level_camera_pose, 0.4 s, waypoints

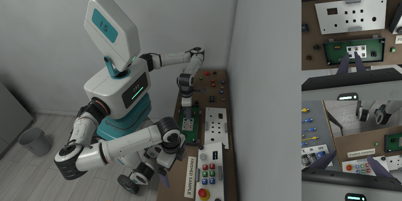R -15 698 347, 0 100 0, 53 0 85, 128. L 96 792 712, 4 100 0, -18 1 -98, 22. Base. Camera 868, -11 67 74, 99 16 0
R496675337500600500553500585128 L524698428504600500482501402022 B500500500

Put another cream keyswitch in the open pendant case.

L556696449515599505506504400028
